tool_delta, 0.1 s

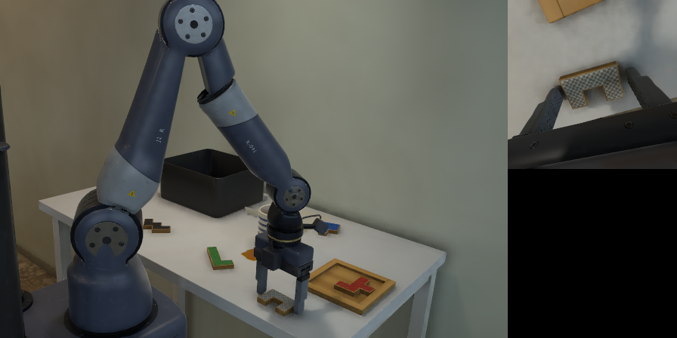R 76 517 849, 0 100 0, 73 0 -69, 86. Base. Camera 534, 1 29 96, 100 -5 0

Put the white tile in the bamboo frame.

R500500500 B500500500
